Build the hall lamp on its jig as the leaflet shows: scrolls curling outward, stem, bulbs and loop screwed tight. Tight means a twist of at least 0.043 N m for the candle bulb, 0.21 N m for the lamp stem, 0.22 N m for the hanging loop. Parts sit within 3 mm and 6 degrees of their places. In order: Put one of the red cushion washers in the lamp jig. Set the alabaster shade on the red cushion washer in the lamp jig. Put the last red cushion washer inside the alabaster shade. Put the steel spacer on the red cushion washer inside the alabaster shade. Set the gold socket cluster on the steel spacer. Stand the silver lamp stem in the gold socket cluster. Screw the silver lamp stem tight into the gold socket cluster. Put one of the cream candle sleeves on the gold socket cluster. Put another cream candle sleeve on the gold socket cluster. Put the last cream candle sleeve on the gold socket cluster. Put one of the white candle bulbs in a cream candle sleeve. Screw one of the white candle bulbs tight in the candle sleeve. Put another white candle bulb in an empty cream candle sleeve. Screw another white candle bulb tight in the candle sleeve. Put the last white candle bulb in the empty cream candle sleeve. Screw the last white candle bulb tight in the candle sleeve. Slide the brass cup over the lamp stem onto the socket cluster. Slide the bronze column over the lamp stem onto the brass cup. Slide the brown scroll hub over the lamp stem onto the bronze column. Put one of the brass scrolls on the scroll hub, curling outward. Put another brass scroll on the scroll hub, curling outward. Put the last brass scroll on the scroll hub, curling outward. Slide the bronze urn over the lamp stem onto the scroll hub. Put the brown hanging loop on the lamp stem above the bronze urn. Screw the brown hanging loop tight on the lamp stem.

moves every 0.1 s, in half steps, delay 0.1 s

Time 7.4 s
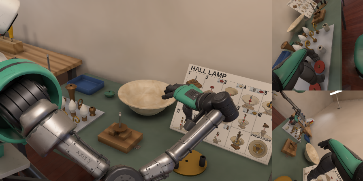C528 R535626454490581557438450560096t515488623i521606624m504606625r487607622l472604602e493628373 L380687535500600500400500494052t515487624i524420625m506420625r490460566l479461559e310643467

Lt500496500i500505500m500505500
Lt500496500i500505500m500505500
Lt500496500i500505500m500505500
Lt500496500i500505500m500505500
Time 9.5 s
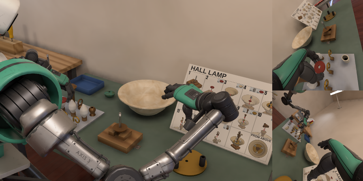C528 R535626454490582557438450560096t515488623i521606624m504606625r487607622l472604602e493628373 L424660530499600500400499494039t515481624i524427626m506428625r490459556l478459552e330650499

L607460457e603506535
L604462454e604502524
L602466451e604498514
L602472448e603494507
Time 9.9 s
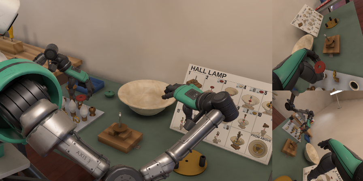C528 R535626454490582557438450560096t515488623i521606624m504606625r487607622l472604602e493628373 L447652521499600500400499494039t515481624i524427626m506428625r490457556l478458551e353651507

L605476446e604490498
L608482443e594476508
L610490445e578456532
L600504452e560448542
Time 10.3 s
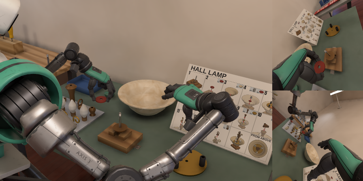C528 R535626454490581557438450560096t515488623i521606624m504606625r487607622l472604602e493629373 L470648509499600500400499494039t515481624i524427626m506428625r490457556l478458551e375648508

L584522460e545456530
L558536473e527476514
L530540486t502485497e504496502
L510532497e493508495
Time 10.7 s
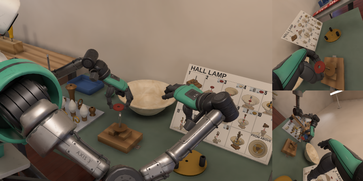C528 R535626454490581557438450560096t515488623i521606624m504606625r487607622l472604602e493628373 L485653501499600500400499494039t515481624i524427626m506428625r490457556l478458551e386639515

L500518500
hold
hold
hold
L498500501497500500500
